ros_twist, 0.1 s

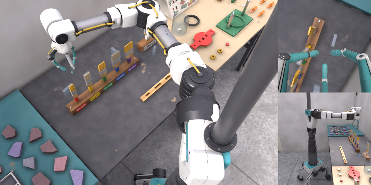R 569 -433 222, 0 -1 -100, 65 -76 1, 37, tips 0 -25 199, 22 13 200, -22 13 200. Base. Camera 185 286 1188, 4 -53 -84, -100 -8 0

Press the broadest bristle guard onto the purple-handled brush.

twist: {linear: {x: 0.101, y: 0.003, z: -0.222}, angular: {x: 0.01, y: 0.05, z: 0.51}}
gripper: {position: 0.037}
thumb: {thumb_x: 0.000, thumb_y: 0.000, thumb_z: 0.000}
index: {index_x: 0.000, index_y: 0.000, index_z: 0.000}
middle: {middle_x: 0.000, middle_y: 0.000, middle_z: 0.000}
cmd_vel: {linear: {x: 0.000, y: 0.000}, angular: {z: 0.00}}
